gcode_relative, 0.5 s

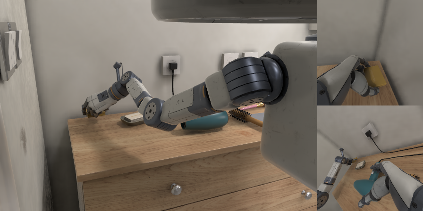R 440 -45 976, -23 92 -31, 97 20 -12, 96, tips 15 -12 123, 21 106 124, 4 106 125, -13 107 122, -28 104 102. L 660 415 897, 65 8 -76, 11 -99 -1, 43, tips 15 -7 125, 15 -86 126, 6 -44 66, -10 -40 59, -21 -39 53. Camera -370 541 1234, 89 -35 -30, -36 -93 0

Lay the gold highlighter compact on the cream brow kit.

T2 G91 G1 X-13.4 Y-30.8 Z24.6 A0.0 B-0.2 C-20.2 S28.6
T2 M100 (middle) 0.0 -0.5 -2.6
T2 M100 (ring) -0.4 -0.8 -1.0
T2 M100 (little) -0.5 -2.0 -2.0
